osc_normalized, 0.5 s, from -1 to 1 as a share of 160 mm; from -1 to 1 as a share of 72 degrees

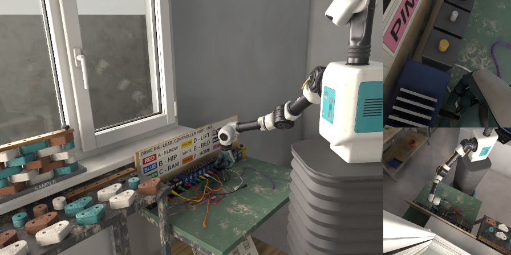R 387 -589 36, 52 16 -84, -68 -52 -52, 11, tips 18 28 106, 17 66 108, 6 43 74, -10 39 64, -22 39 59. Base. Camera 505 980 783, 1 -95 -30, -100 0 -4

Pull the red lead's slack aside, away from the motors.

[0.013, 0.148, 0.375, -0.048, 0.037, 0.297, 0.76, 0.000, 0.000, 0.000, 0.000, 0.000, 0.000, 0.000, 0.000, 0.000, 0.000, 0.006, 0.009, 0.000, 0.000, 0.000, 0.000, 0.000, 0.000]
